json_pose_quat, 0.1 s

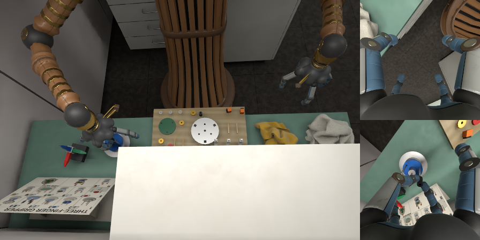R 596 -359 167, 0 0 -100, 100 7 0, 10, tips 0 -15 178, 116 0 177, 0 14 178, -129 0 171. L 341 499 109, 0 0 -100, -1 -100 0, 150, tips 0 85 179, 85 0 179, 0 -84 179, -84 0 179. Base. Camera 861 50 1125, -33 -10 -94, -1 99 -10
{"right": {"position": [0.596, -0.359, 0.167], "rotation": [0.002, 0.683, 0.730, 0.001], "gripper": 0.010, "thumb": [0.000, -0.015, 0.178], "index": [0.116, 0.000, 0.177], "middle": [0.000, 0.014, 0.178], "ring": [-0.129, 0.000, 0.171]}, "left": {"position": [0.341, 0.499, 0.109], "rotation": [0.000, 1.000, -0.003, 0.000], "gripper": 0.150, "thumb": [0.000, 0.085, 0.179], "index": [0.085, 0.000, 0.179], "middle": [0.000, -0.084, 0.179], "ring": [-0.084, 0.000, 0.179]}, "base": [0.000, 0.000, 0.000]}

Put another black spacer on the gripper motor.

{"right": {"position": [0.596, -0.359, 0.163], "gripper": 0.000, "thumb": [0.000, -0.007, 0.174], "middle": [0.000, 0.002, 0.172], "ring": [-0.128, 0.000, 0.172]}, "left": {"index": [0.084, 0.000, 0.179], "middle": [0.000, -0.085, 0.179], "ring": [-0.085, 0.000, 0.179]}}
